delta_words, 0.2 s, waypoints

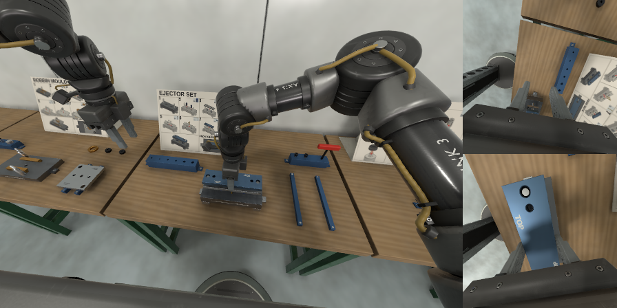R 4 458 318, 0 100 0, 14 0 99, 58. L -308 297 350, 0 100 0, 14 0 99, 40. Base. Camera 580, 0 72 70, 100 0 0

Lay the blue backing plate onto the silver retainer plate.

R right 1 down 3 near 1 tipaway 0 close 10 L right 1 up 1 near 1 tipaway 0 B500500500
